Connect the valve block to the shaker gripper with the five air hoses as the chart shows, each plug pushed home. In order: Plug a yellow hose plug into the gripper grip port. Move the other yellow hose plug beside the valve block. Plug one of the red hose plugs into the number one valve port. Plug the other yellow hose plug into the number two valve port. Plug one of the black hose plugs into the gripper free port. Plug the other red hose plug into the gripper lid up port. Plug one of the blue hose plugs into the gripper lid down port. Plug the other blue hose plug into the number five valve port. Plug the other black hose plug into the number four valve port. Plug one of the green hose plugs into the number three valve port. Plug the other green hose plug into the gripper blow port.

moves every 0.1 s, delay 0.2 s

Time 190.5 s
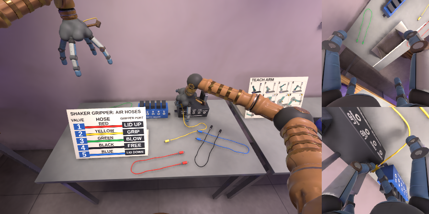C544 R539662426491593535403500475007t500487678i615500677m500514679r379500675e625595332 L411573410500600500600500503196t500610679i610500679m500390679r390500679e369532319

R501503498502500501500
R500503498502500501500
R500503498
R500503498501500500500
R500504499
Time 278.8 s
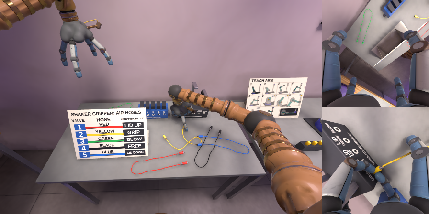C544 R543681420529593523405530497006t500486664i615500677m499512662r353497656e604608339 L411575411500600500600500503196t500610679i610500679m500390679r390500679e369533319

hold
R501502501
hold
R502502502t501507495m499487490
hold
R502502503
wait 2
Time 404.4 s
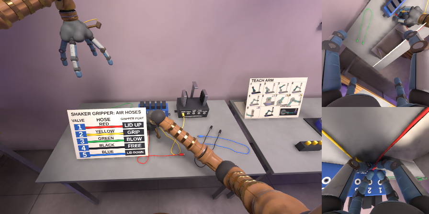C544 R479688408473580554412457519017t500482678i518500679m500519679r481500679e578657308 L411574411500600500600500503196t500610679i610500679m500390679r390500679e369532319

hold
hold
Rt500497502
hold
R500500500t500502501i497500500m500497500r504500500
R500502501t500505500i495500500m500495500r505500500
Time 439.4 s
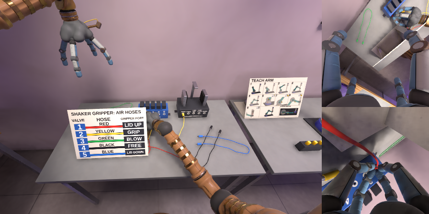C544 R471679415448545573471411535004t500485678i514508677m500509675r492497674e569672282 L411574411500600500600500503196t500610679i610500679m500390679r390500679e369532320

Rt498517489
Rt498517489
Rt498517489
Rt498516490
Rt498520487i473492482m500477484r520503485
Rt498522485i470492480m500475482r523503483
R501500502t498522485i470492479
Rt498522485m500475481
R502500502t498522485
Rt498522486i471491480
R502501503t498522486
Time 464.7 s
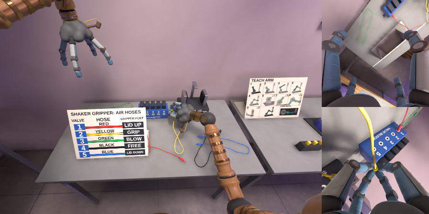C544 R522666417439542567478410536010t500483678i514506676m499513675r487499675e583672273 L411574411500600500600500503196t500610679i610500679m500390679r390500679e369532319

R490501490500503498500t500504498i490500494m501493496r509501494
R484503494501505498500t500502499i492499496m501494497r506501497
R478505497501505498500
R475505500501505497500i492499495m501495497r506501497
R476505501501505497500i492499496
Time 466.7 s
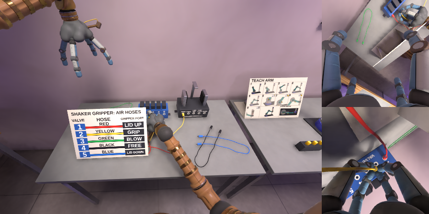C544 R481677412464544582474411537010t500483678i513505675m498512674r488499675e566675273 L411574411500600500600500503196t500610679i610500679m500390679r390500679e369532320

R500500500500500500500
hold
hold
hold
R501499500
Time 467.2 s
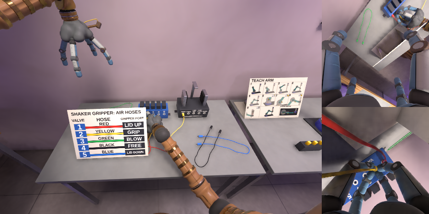C544 R479680412464544582474411537010t500483678i513505675m498512675r488499675e566674274 L411574411500600500600500503196t500610679i610500679m500390679r390500679e369532320

R502499502
R503499502
R503499502
R503498502r505501498
R503498501
R503499500
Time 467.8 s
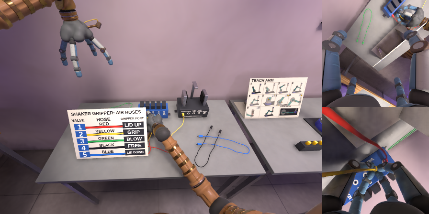C544 R479679414464544582474411537010t500483678i513505675m498512675r488499675e566674275 L411574411500600500600500503196t500610679i610500679m500390679r390500679e369532320

hold
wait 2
R501499500
R502498501
hold
R501498501
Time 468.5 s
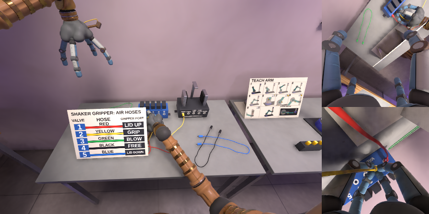C544 R480679414464544582474411537010t500483678i513505675m498512675r488499675e567674276 L411574411500600500600500503196t500610679i610500679m500390679r390500679e369532320

hold
R501498501
hold
R501499501t500504498i492500496r505501497
R501500502t500505497i490500495m502494497r507501496
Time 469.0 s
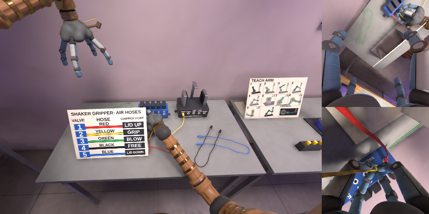C544 R480679415464544582474411537010t500483678i513505675m498512675r488499675e567674277 L411574411500600500600500503196t500610679i610500679m500390679r390500679e369532320

R501499499t500507496i488500493m502491495r509502494
hold
hold
hold
hold
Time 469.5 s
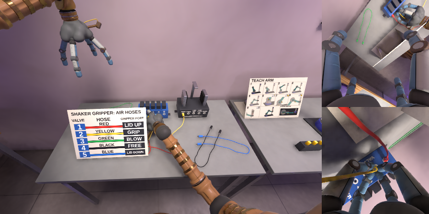C544 R480679415464544582474411537008t500484677i513506675m499512675r489499675e567673277 L411574411500600500600500503196t500610679i610500679m500390679r390500679e369532320

hold
Rt500504497i490499494m501494496r506501496
R501500500t500503499i492499496m501496498r504501498
Ri492499495
Rt500504498i491499495m502495497r506501497
R501500501t500506497i489499494m502493496r508502496
Rt500504498i491499495m502495497r506501497
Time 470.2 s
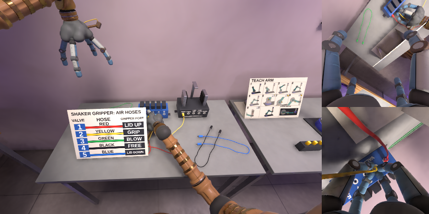C544 R480679415464544582474411537009t500483678i513506675m498512675r488499675e567673277 L411574411500600500600500503196t500610679i610500679m500390679r390500679e369532320

R501500501t500506497i489499494m502493496r507502496
R500500501t500507496i487499492m502491495r509502495
Rt500508495m502490494r510502494
R500500501
Rt500507496i486499492
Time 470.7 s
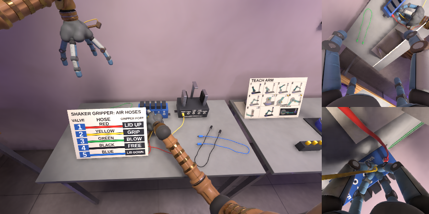C544 R480679416464544582474411537008t500484678i513506675m498511674r489499675e567673277 L411574411500600500600500503196t500610679i610500679m500390679r390500679e369532320

R500500501
R499501502
R499501502
R499501502
R499501502
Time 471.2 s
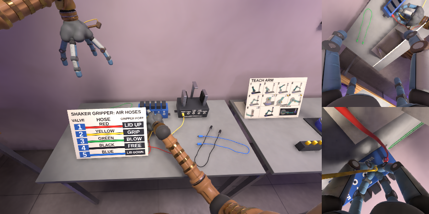C544 R480679416464544582474411537008t500484677i513506675m498511674r489499674e567673278 L411574411500600500600500503196t500610679i610500679m500390679r390500679e369532320

R499501502
R499501502
hold
Ri486499491r508503495
hold
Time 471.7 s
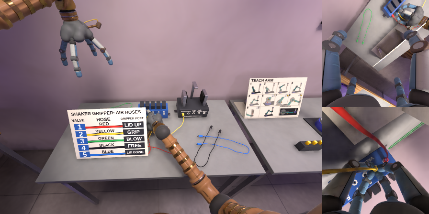C544 R479679416465544582474411537008t500484677i513506675m498511674r489499674e567673279 L411574411500600500600500503196t500610679i610500679m500390679r390500679e369532320

hold
R500501502
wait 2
R499501502t500514492i478499485m502483489r517503490
R499501503t500517489i473499481m502478485r521503486
R500501503t500517489i473498480m502478484r522503485
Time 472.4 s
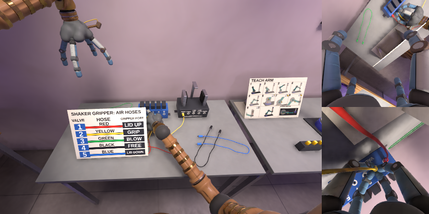C544 R479679416465544582474411537008t500484677i513506675m498511674r489499674e567673279 L411574411500600500600500503196t500610679i610500679m500390679r390500679e369532320

R500501503
R500502504m502477484r522504486
Rm502477483
R500502505
hold
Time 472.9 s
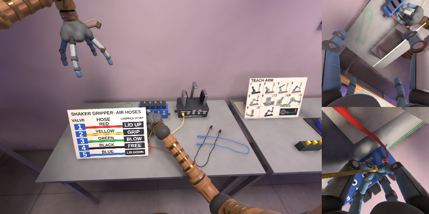C544 R479679417465544583474411537006t500485677i512506674m498510673r489499674e567673279 L411574411500600500600500503196t500610679i610500679m500390679r390500679e369532320

R499502505t500519487i476494483m502478484r523501484
hold
R499502505
hold
hold
hold
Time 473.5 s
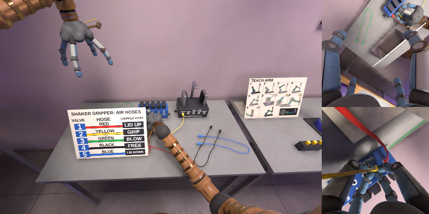C544 R479679417465544583474411537006t500484677i512506674m498510673r490498673e567673280 L411574411500600500600500503196t500610679i610500679m500390679r390500679e369533321

hold
Rt500517490i479494486m502482488r519502488
R499503504t500515491i481494488m502485490r516502490
R498504505t500514492i483494490m502486492r515502491
Rt500513493i484494491m502488493r513503492
Rt500512493i485494491m503489493
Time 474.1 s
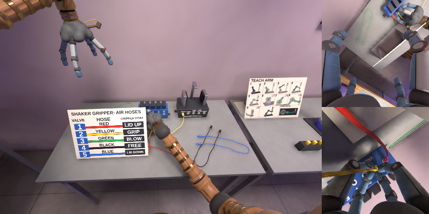C544 R479679418465544583475411537006t500484677i512506674m497510673r490498673e567673280 L411574411500600500600500503196t500610679i610500679m500390679r390500679e369533321

R498504503r512502493
Rt500512493i486494492m503490494
Rr511503494
hold
R498504504
Rt500511493i487494492m503491494
R498505504m503491495
Rr510503494
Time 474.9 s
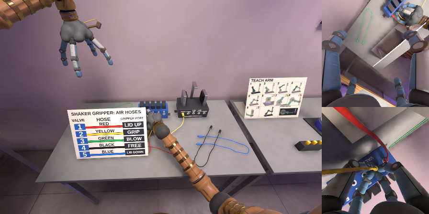C544 R479679418465543583475410536006t500484677i512506675m497509673r490497673e567673280 L411574411500600500600500503196t500610679i610500679m500390679r390500679e369533321

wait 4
R499504503
R500503502
R500502502
R501502501
R501501500
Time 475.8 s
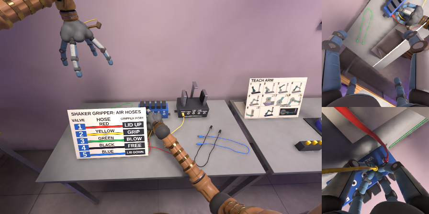C544 R479679418465543583475410536006t500483677i513506675m498509673r490498673e567673280 L411574411500600500600500503196t500610679i610500679m500390679r390500679e369533321

hold
R500501499
hold
hold
R500501499
R500501498
hold
R501501497
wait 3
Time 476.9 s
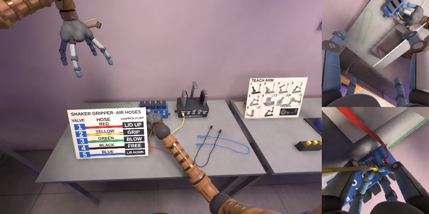C544 R479679417465544583474410536007t500484677i513506675m498510674r490498673e567673279 L411574411500600500600500503196t500610679i610500679m500390679r390500679e369532320

hold
Rt500511494m502490493r510501494
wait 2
R501501494t500505497i493497496m501495497r505501497
R501501492t500500499i499500500m500500501r501500500
R501500490t500499500i500499500r499500500
R501498490m501500500r499500500
R502497492i499498499
R503497494t500502499r501500500
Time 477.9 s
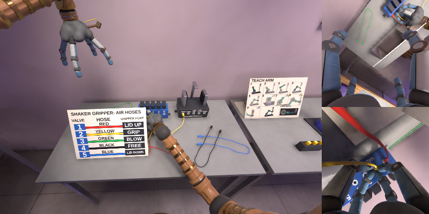C544 R480679415464544582474411537010t500482678i514508676m497511675r489498674e566674276 L411574411500600500600500503196t500610679i610500679m500390679r390500679e369532319

hold
R501499498
hold
hold
R506493498t500498500i501500500m500502500r498500500
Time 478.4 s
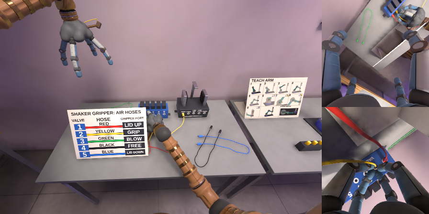C544 R480679413464544582474411537009t500483677i514506676m497511674r489498674e566674274 L411574411500600500600500503196t500610679i610500679m500390679r390500679e369532320

R512485497501500500500t500496500i503500500m500504500r496500500
R521480497500501499500t500495500i504499500m501505501r494500501
R529478496499502499500t500496501i506497502m502508503r492501503
R535481494498502498500t500497501i506496503m502508504r492502504
R537487493497502498500t500498501i505496502m501507503r493502503
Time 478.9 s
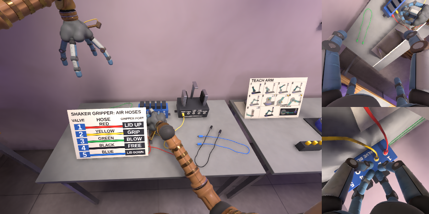C544 R487672412466544583474411537017t500478677i518505676m498515675r485498674e566675272 L411574411500600500600500503196t500610679i610500679m500390679r390500679e369532320

R538490495497503497500i504497502m501505502r495501503
R538492497495505495500e509498505
R538492496494506494500r498500501
R538492495494506494500
R538493494494506494500
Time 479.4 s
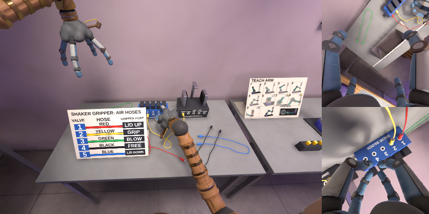C544 R507666409474552581471415544028t500476679i524500679m500523678r476500679e567676268 L411574411500600500600500503196t500610679i610500679m500390679r390500679e369532320

R539493494494506494500
R539494494494506494500m500501500
R540497494494506494500e512497509
R539498493494506494500
R538499491494506494500
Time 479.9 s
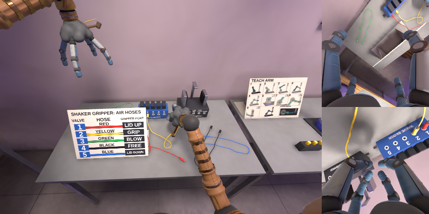C544 R529663406488562577467424556029t500476679i524500679m500524678r476500679e570675270 L411574411500600500600500503196t500610679i610500679m500390679r390500679e369532320

R537499490494506494500
R538500490494506494500
R538502490494506494500
R538504490494506494500
R538503491493506494500e513497507
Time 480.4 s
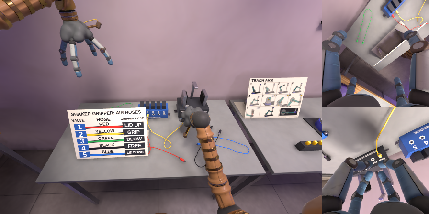C544 R550663401503570571466434567029t500476679i524500679m500525678r476500679e573675271 L411574411500600500600500503196t500610679i610500679m500390679r390500679e369532320

R538502491493506494500
R538503491494507494500
R537504490494506494500
R538504489495505494500
R539504488496505496500
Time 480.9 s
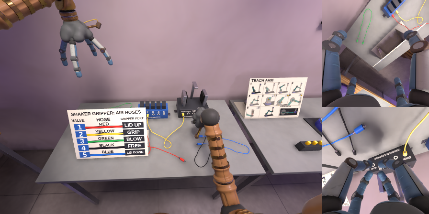C544 R571665396519577561468446578029t500476679i524500679m500525678r476500679e577674271 L411574411500600500600500503196t500610679i610500679m500390679r390500679e369532320

R542506486496504497500
R544509486497503497500e502503489
R541514486498502497500
R536518488498502497500
R526520494498503498500
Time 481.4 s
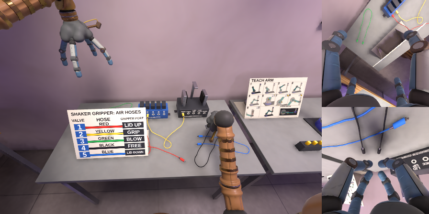C544 R594669389528579554469454583029t500476679i524500679m500525678r476500679e578675267 L411574411500600500600500503196t500610679i610500679m500390679r390500679e369532320

R516521499498503498500
R509521503
R505520504
R503512502
hold
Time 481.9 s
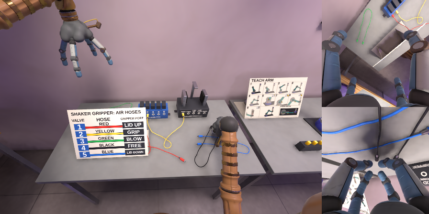C544 R604681388532580551471457586029t500476679i524500679m500525678r476500679e573676262 L411574411500600500600500503196t500610679i610500679m500390679r390500679e369532320

hold
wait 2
R500501501500499500500
R499502502500498500500
R499503502500497500500
R500503502500497500500
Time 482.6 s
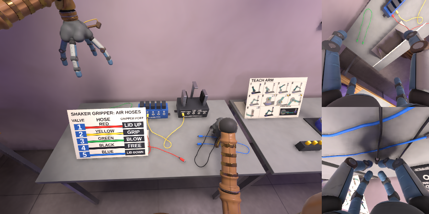C544 R605683389532580551470457585029t500476679i524500679m500525678r476500679e572677261 L411574411500600500600500503196t500610679i610500679m500390679r390500679e369532320

R500504502500498500500
R500504502500498501500
hold
R501499500500499500500
hold
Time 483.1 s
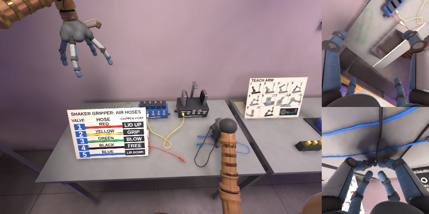C544 R604686390530580552466458584029t500476679i524500679m500525678r476500679e573677261 L411574411500600500600500503196t500610679i610500679m500390679r390500679e369532320

hold
hold
R501500499
R502501498
R502502498
R501502499
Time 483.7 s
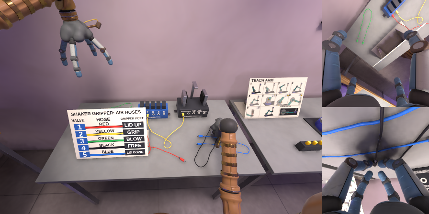C544 R604686391529580552466458584029t500476679i524500679m500525678r476500679e573677261 L411574411500600500600500503196t500610679i610500679m500390679r390500679e369532320

hold
R500501499
R500502499
R501502499t500499501
R501502499t500498501
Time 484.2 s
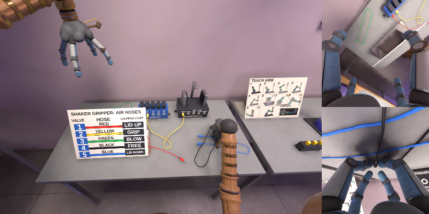C544 R604687391529580552466458584029t500477678i524500679m500525678r476500679e572677261 L411574411500600500600500503196t500610679i610500679m500390679r390500679e369532320

R501500499
Rt500497502i501499500
Rt500496502
hold
hold
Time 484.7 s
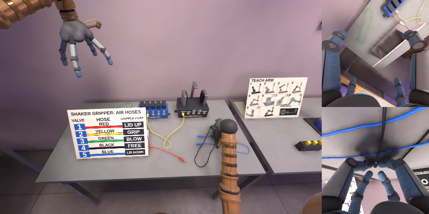C544 R605687390529580552466458584028t500477678i524500679m500525678r476500679e572677261 L411574411500600500600500503196t500610679i610500679m500390679r390500679e369532320

Rt500496502
Rt500495502
R500501499t500503501i495500500m500496500r505500500
R500504499t500504501
R500506499t500505500i494500500m500496500r505500500
R500507499t500498500i500499500m500496500r504500500
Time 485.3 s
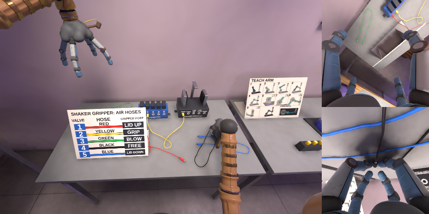C544 R604687390529580552466458584027t500477679i524500679m500524678r476500679e572677261 L411574411500600500600500503196t500610679i610500679m500390679r390500679e369532320

R500507500t500503498i493497496m500494497r507500496
R500507500t500507496i486496492m500488493r513500492
Rt500510495i480495489m500483490r517500489
Rm500487492
Ri482491490m499492494r509501494
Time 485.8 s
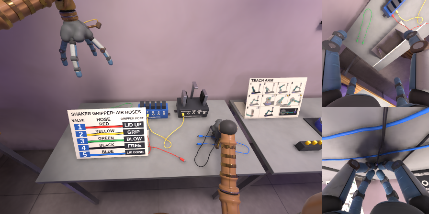C544 R605688390530580552466458584010t500485676i519504677m500515676r487500675e571677260 L411574411500600500600500503196t500610679i610500679m500390679r390500679e369533320

Rt500507496i483494490m499493495
hold
hold
Rt500504498i487493493m499497498r504501498
hold
